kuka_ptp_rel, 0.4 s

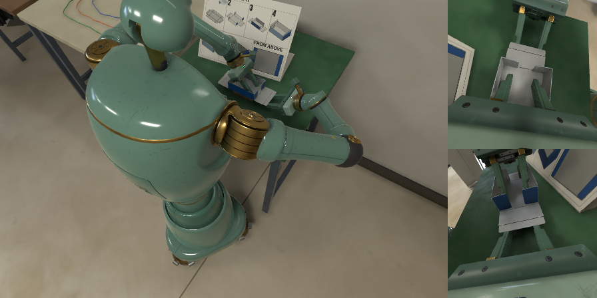R joints 58 50 -81 90 -61 51 -103, 452 -128 21, 1 86 -51, 100 0 1, 45. L joints 95 21 -119 95 115 -30 157, 452 -33 46, 0 -61 -79, -100 0 0, 40. Torso joints 352. Base. Camera -255 -436 942, 38 33 -86, 57 -82 -6

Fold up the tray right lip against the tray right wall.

R: PTP_REL {A1 1.41, A2 0.68, A3 -0.09, A4 1.98, A5 -0.72, A6 -0.29, A7 2.59}
L: PTP_REL {A1 -0.03, A2 0.03, A3 0.02, A4 -0.01, A5 0.03, A6 -0.02, A7 -0.05}
